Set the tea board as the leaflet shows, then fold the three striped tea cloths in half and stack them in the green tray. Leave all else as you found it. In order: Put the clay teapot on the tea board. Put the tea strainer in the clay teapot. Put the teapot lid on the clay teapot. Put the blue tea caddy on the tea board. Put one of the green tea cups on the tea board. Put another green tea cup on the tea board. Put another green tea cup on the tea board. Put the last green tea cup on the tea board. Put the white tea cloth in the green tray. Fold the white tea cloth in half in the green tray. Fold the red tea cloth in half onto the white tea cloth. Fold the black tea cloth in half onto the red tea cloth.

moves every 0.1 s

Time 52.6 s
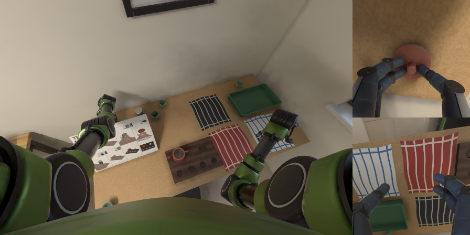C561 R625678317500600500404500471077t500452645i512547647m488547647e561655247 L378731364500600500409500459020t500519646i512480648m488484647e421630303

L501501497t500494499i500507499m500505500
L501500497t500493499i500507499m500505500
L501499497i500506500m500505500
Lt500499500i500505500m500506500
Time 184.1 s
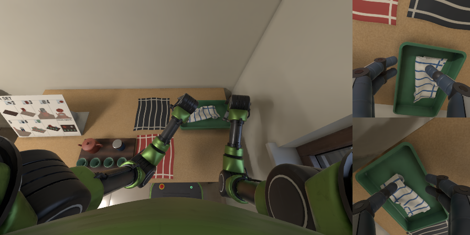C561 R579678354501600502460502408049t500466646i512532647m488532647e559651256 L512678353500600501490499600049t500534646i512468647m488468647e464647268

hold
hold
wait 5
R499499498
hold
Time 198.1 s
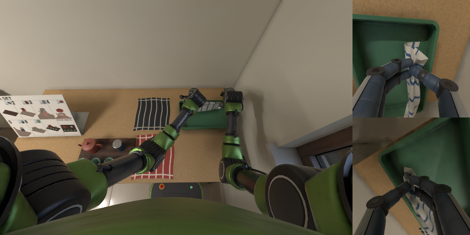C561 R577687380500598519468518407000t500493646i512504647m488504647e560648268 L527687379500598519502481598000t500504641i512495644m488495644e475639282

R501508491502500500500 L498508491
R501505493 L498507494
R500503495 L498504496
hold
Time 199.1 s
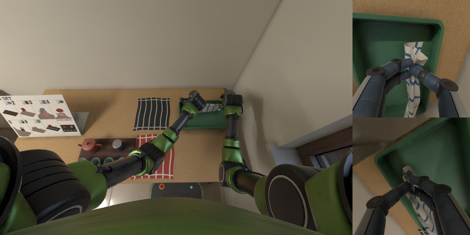C561 R577689378500598521467519408000t500493646i512504647m488504647e560649265 L527689377500598521502479598000t500504641i512495644m488495644e474640279

R500495497502500497500 L497495498502499499500
R500491495503499495500 L497490496504500499500
R500487494504499492500 L496485496505500498500
R500483495504498490500 L496482498506501498500
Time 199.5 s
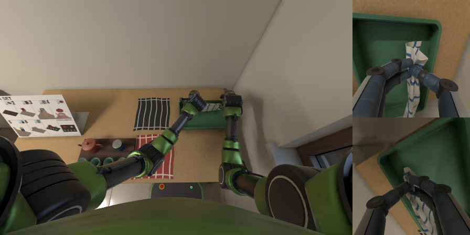C561 R577686377504597523469523408000t500493645i512504647m488504647e559649262 L527686376501597524502476597000t500504641i512495644m488495644e473641277

R500481497505498489500 L496480502506500498500
R499480504506497489500 L496480507507501498500
R500480509506497489500 L496482511507500498500
R500481514505496490500 L496484513506501498500
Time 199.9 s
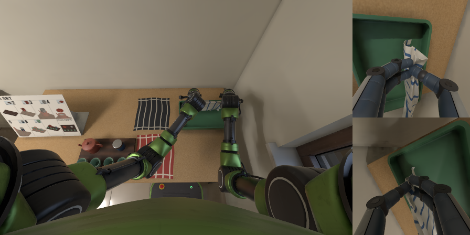C561 R577680378514595529475532409000t500493645i512504647m488504647e558650261 L526680379504595531502469595000t500504641i512495644m488495644e471642276

R500482516505496491500 L496485513505500498500
R500485515504496492500 L496487512504500498500
R500487513504497493500 L497489510504500499500
R500490510503498495500 L497491507503500499500
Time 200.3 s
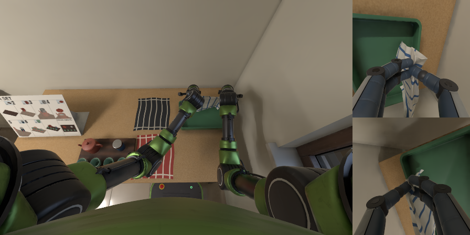C561 R577675383521591535482538409000t500493645i512504647m488504647e558649263 L526676383506593535502464593000t500504641i512495644m488495644e471642277

R500493507502499496500 L497494505
L497496503502500500500
L497498501501500500500
hold
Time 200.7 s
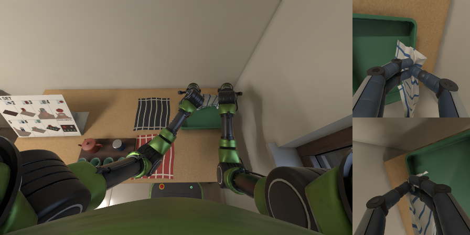C561 R577674385523590536484540410000t500493645i512504647m488504647e558649264 L526674384506593537502462593000t500504641i512495644m488495644e471642278

R501499499
hold
hold
hold
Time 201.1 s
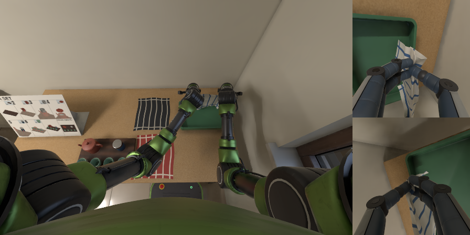C561 R577673385523590536484541410000t500493645i512504647m488504647e558649264 L526674384507592537502462593000t500504641i512495644m488495644e471642278

hold
hold
hold
hold
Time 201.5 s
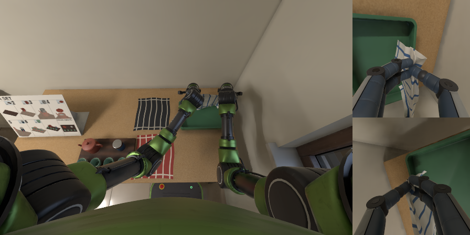C561 R577673385523590537484541410000t500493645i512504647m488504647e558649264 L526674384507592537502462593000t500504641i512495644m488495644e471642278

hold
hold
hold
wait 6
R501495502 L498495502
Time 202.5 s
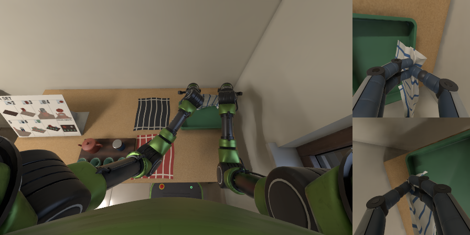C561 R577673385523590536484541410000t500493645i512504647m488504647e558649264 L526674384507592537502462593000t500504641i512495644m488495644e471642278

R501488505 L498489505
R501479511 L497479511
R501473517 L497473517
R500474528 L497473528
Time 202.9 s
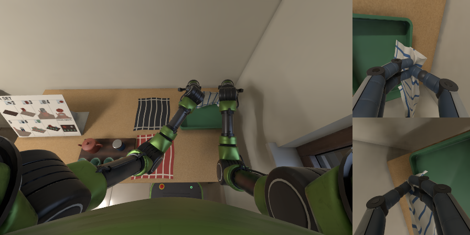C561 R577668388523590537484541410000t500493645i512504647m488504647e558648268 L526669387507592537502462593000t500504641i512495644m488495644e473640281

R500480539 L497479539
R500491546 L497491546
R501503547 L497503548
R501519538 L497520538
